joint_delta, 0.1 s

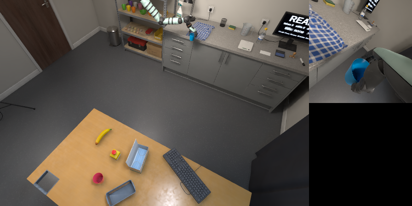R joints -14 38 70 -1 -71 1, 666 188 179, 0 0 -100, 97 26 0, 66, tips 15 8 124, 24 89 125, 5 90 125, -14 83 122, -36 84 110. Torso joints 401. Base. Camera 1295 -1844 1442, -31 51 -80, 86 51 0

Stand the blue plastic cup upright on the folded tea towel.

R500500500501500499485t500506500i500497500m500498500r500500500l500500500 B508558500
